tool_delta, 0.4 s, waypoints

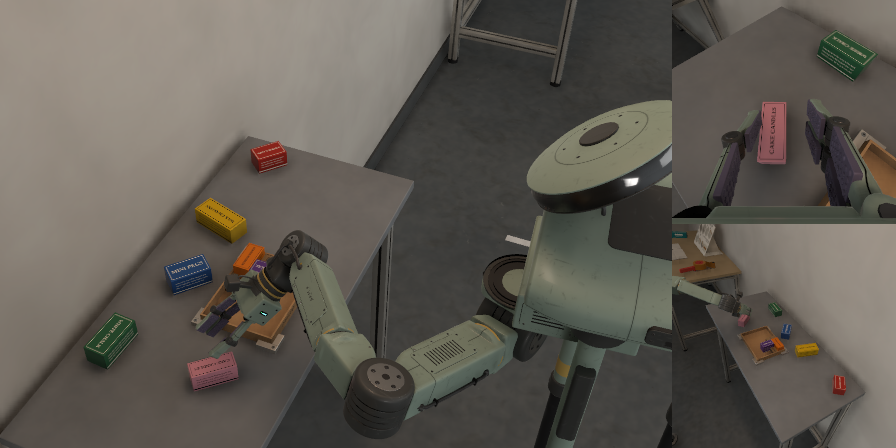R -233 1305 1084, -70 67 -26, -34 0 94, 50. Camera 1404, 0 68 73, 100 0 0

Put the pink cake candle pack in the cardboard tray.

R490485510500499501500
